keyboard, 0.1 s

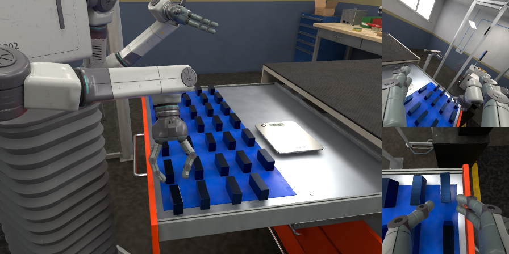R -42 447 619, 10 89 -44, -98 0 -21, 42, tips 0 -30 146, 12 29 147, -12 29 147. L 25 112 1000, 59 8 -80, -71 -41 -57, 126, tips 0 75 145, 12 -74 147, -12 -74 147. Camera 514, 0 45 89, 100 -1 0

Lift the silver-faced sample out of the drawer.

R> f9 s4
